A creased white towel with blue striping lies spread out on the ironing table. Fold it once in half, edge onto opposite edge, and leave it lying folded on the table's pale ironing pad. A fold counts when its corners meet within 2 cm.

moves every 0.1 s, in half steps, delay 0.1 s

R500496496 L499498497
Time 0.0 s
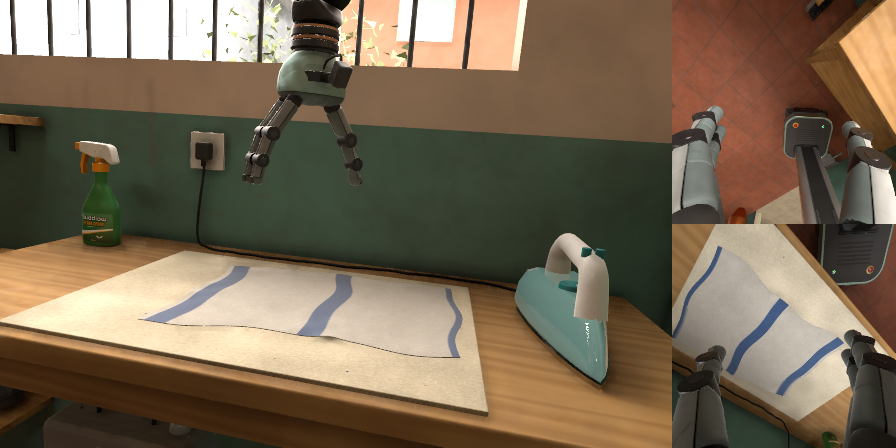C510 R492509399500600500415500447126t500425646i512574647m488574647e544405359 L312511358500600500585500553126t500575645i512426647m488426647e354460290

Rt500498499i500503499m500503499
Rt500490494i500510495m500510495
Rt500481487i500520488m500520488
Rt500477483i500524484m500524484
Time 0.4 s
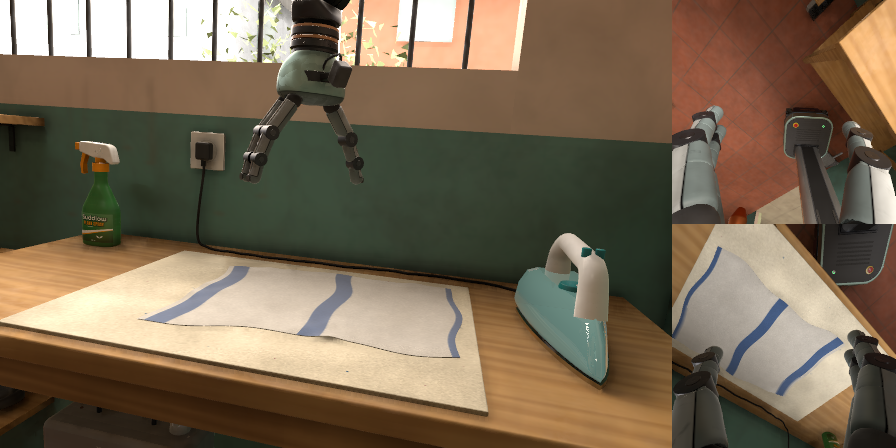C510 R492509399500600499415500447126t500416640i512582643m488582643e544405359 L312511358500600500585500553126t500575645i512426647m488426647e354460291

Rt500482485i500520486m500520486
hold
hold
hold
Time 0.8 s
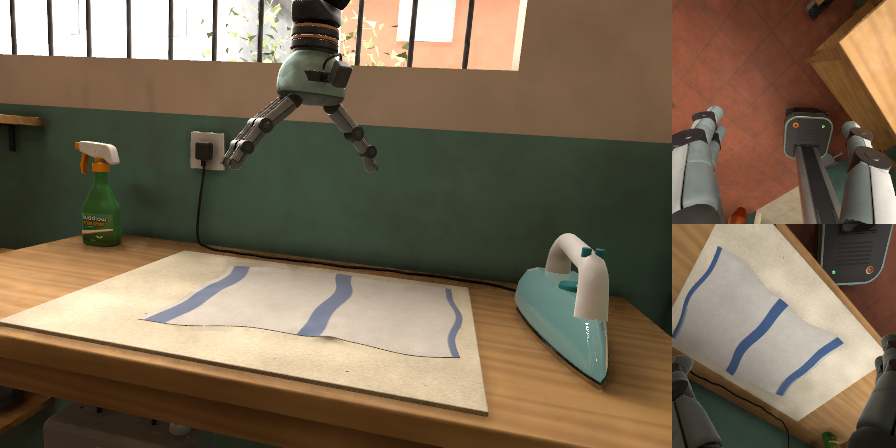C510 R492509399500600499415500447126t500399626i512602629m488602629e544405359 L312511358500600500585500553126t500575645i512426647m488426647e354460291

R501500498500502500500
R503514504502512501500
R504530506502524501500
R505540504500530500500
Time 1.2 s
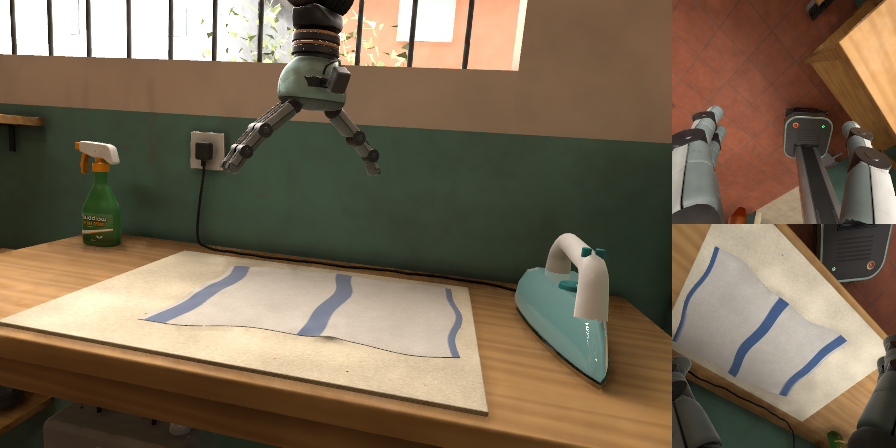C510 R492512400499600500411499455126t500399626i512602629m488602629e544416353 L312511358500600500585500553126t500575645i512426647m488426647e354460291

R505546507500530500500
R504562511501532498500
R503580512503536499500
R504586511502536501500
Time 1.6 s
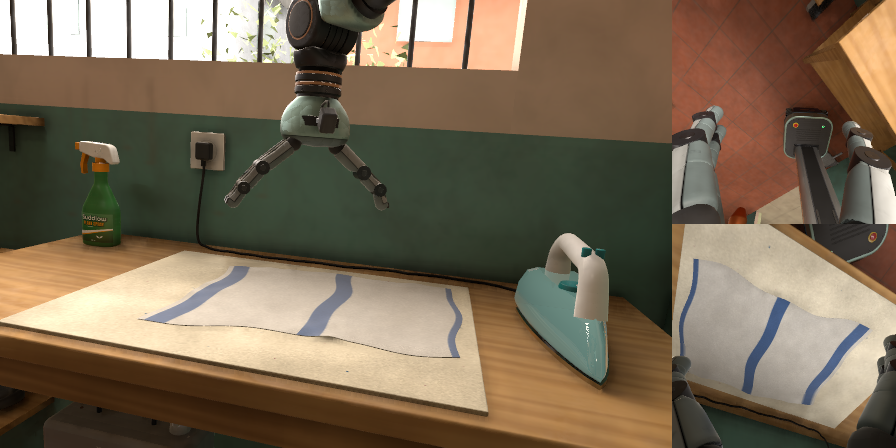C510 R493527403499600500402499479126t500399626i512602629m488602629e536439342 L312511358500600500585500553126t500575645i512426647m488426647e354460291

R505584512502534501500
R505588512500534500500
R503582508501532498500
R502570505503528499500
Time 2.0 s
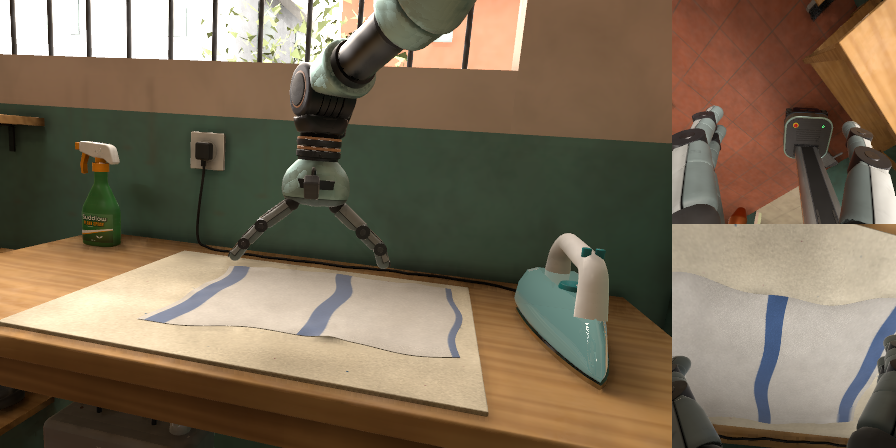C510 R494546406499600499400499504126t500399626i512602629m488602629e522453339 L312511358500600500585500553126t500575645i512426647m488426647e354460291

R503560504503522499500
R502546501503512499500
R501534498
R501522498
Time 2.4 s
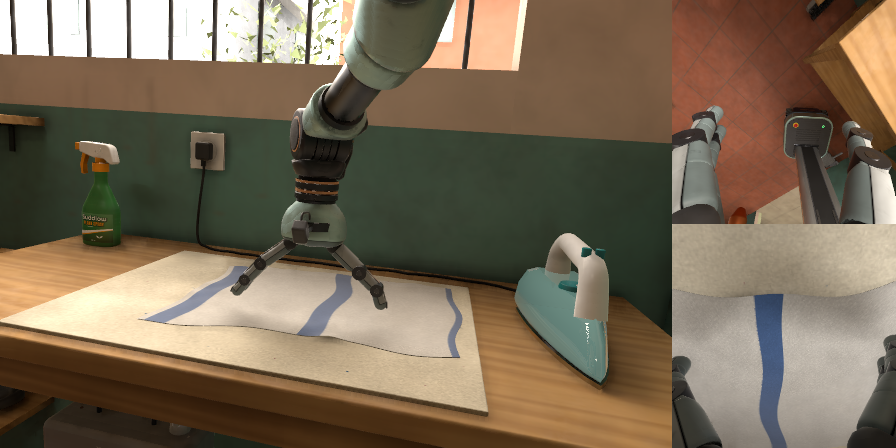C510 R495557406499600500401499515126t500399626i512602629m488602629e514457340 L312511358500600500585500553126t500575645i512426647m488426647e354460291

R501516498500500500500
R499508497
hold
hold
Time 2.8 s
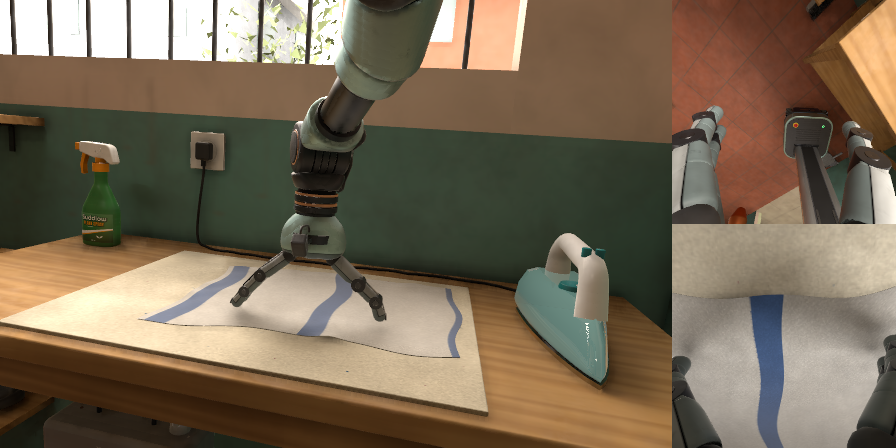C510 R495559406499600500401499515126t500399626i512602629m488602629e512458341 L312511358500600500585500553126t500575645i512426647m488426647e354460291

hold
hold
R501496498
R502494496
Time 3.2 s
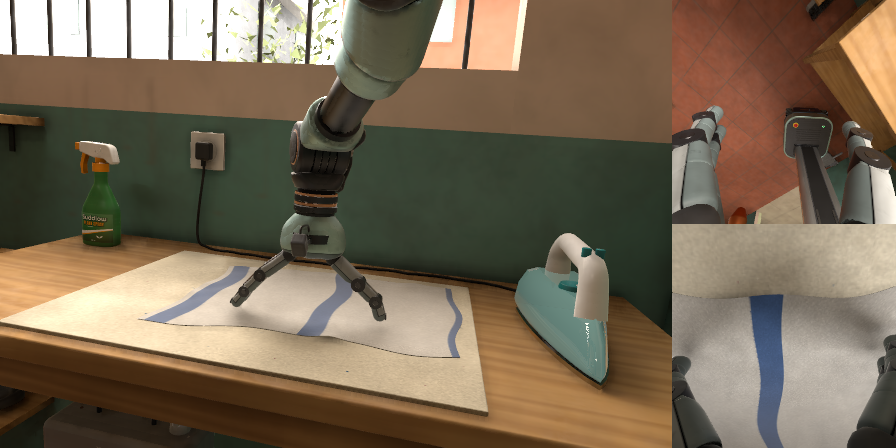C510 R495559406499600500401499515126t500399626i512602629m488602629e512458341 L312511358500600500585500553126t500575645i512426647m488426647e354460291

hold
hold
hold
R500500500
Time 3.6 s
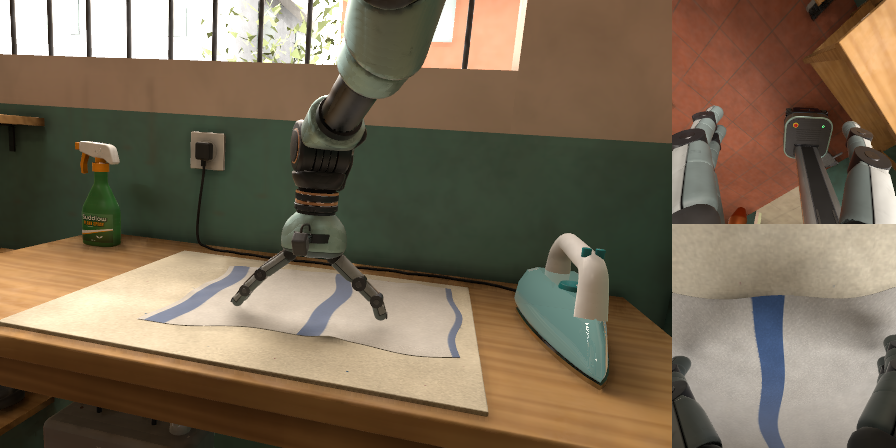C510 R495559406499600500401499515126t500399626i512602629m488602629e512458341 L312511358500600500585500553126t500575645i512426647m488426647e354460291

R500504500502500501500
R499508497
R500508496
R499508497
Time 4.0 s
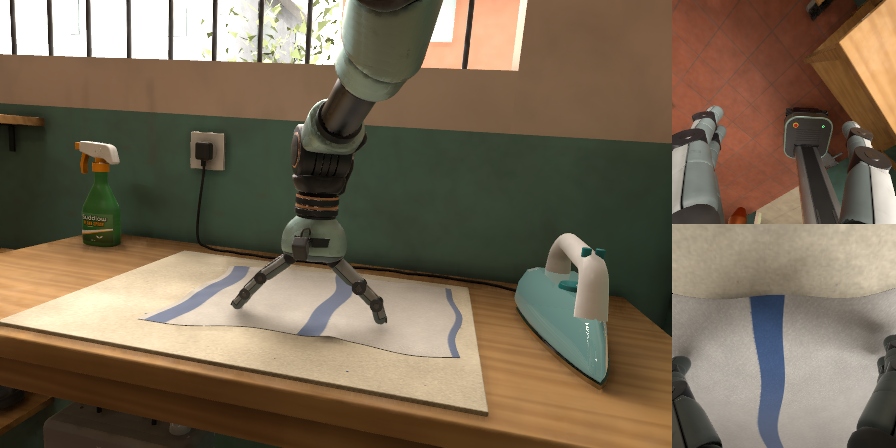C510 R495561406499600501401499515126t500399626i512602629m488602629e511459341 L312511358500600500585500553126t500575645i512426647m488426647e354460291

R499510497
R499510497
R499498497t500499500
hold
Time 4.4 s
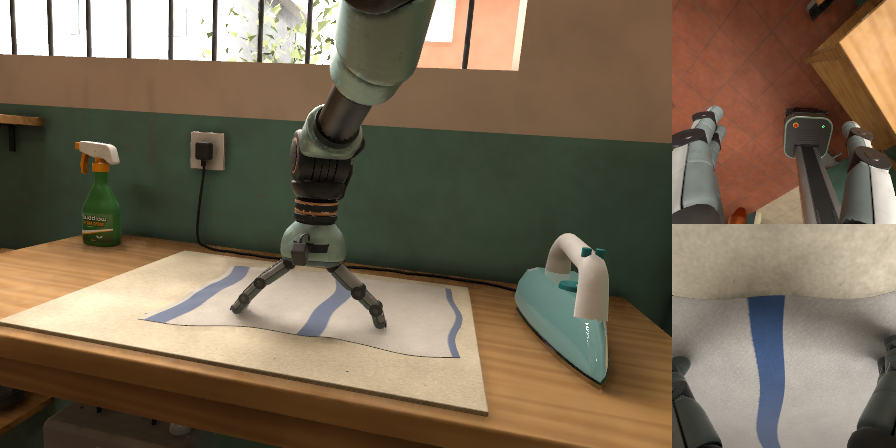C510 R495562406499600501401499515126t500398625i512602628m488602629e510459341 L312511358500600500585500553126t500575645i512426647m488426647e354460291

hold
hold
R501498498
Rt500501500
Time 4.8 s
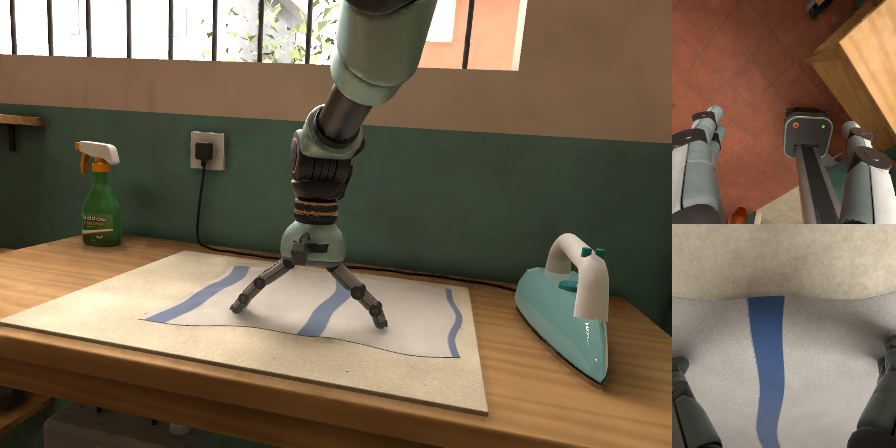C510 R495562406499600501401499515126t500397625i512602628m488602629e510459341 L312511358500600500585500553126t500575645i512426647m488426647e354460291

hold
R500500500499500502500
R500502500
R496504494501502503500
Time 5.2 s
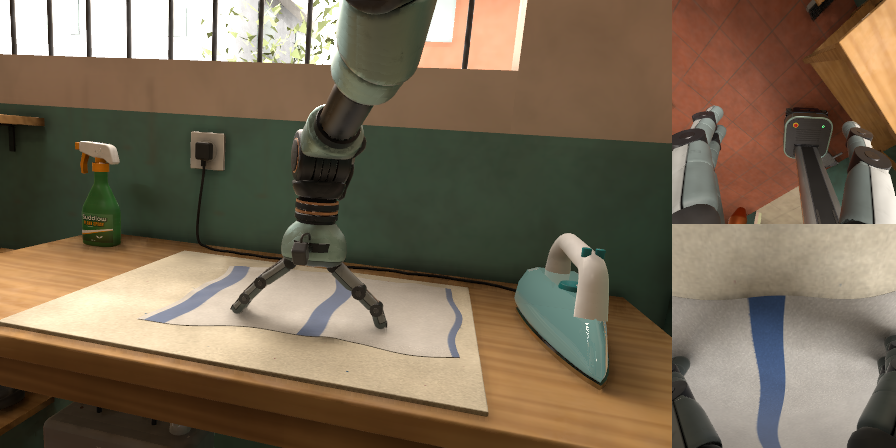C510 R495562406499600500401499515126t500398625i512603628m488602629e510459342 L312511358500600500585500553126t500575645i512426647m488426647e354460291

R491504482
R488504470498502504500
R488504461
R486504455501504503500
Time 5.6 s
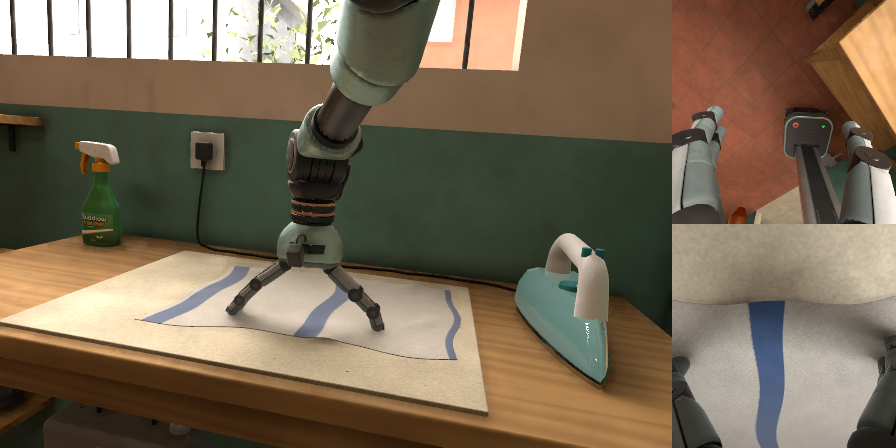C510 R493562402499600500401499515126t500398625i512603628m488602628e511459338 L312511358500600500585500553126t500575645i512426647m488426647e354460291

R484504450501506503500
R482504449
R484504450498504504500
R482504449
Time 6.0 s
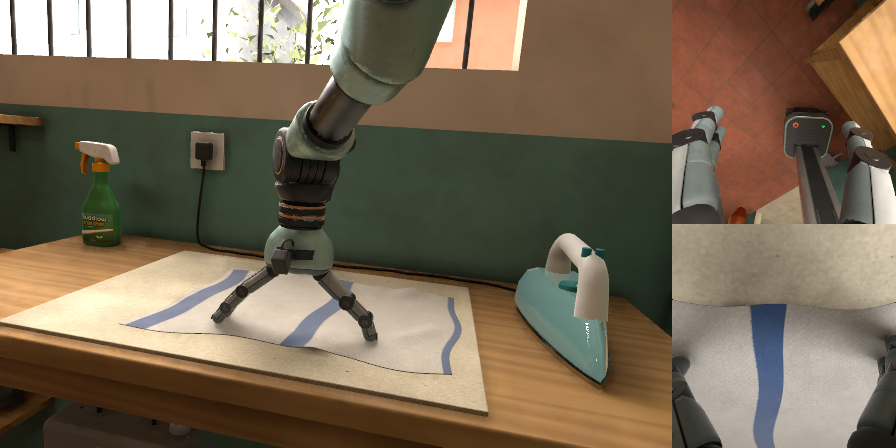C510 R490562393499600501402499518126t500398625i512603628m488602628e514460331 L312511358500600500585500553126t500575645i512426647m488426647e354460291

R482504449500506504500
R482504449i500499501
R484504450499506502500
R485504453
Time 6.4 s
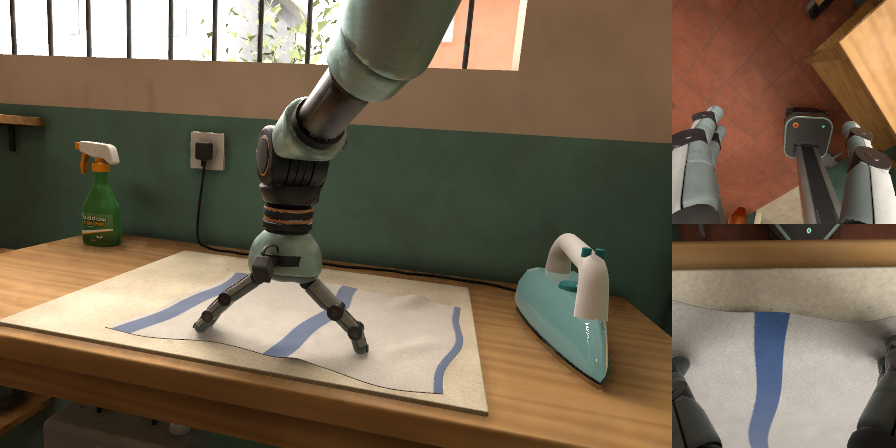C510 R486562384499600501402499520126t500398625i512603628m488602628e514460323 L312511358500600500585500553126t500575645i512426647m488426647e354460291

R486504455500504504500
R487504458500504504500
R489504463
R493504472i500499501
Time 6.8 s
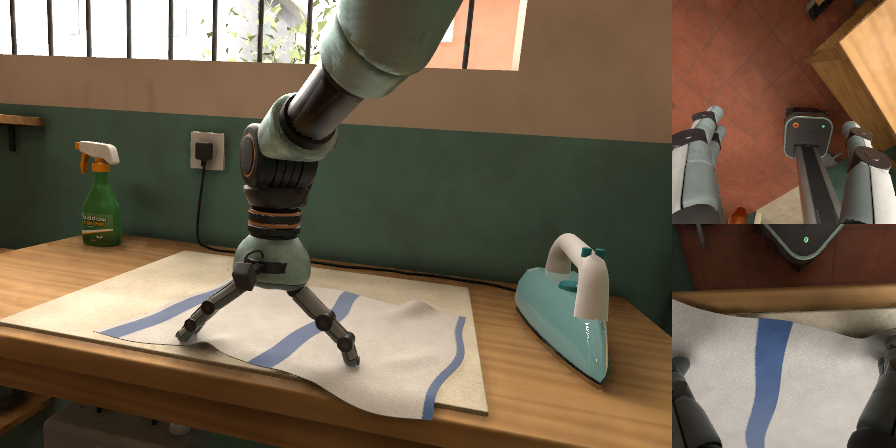C510 R484562377499600501402499521126t500398625i512603628m488603628e515460317 L312511358500600500585500553126t500575645i512426647m488426647e354460291

hold
R498504490
Rt500499500
hold
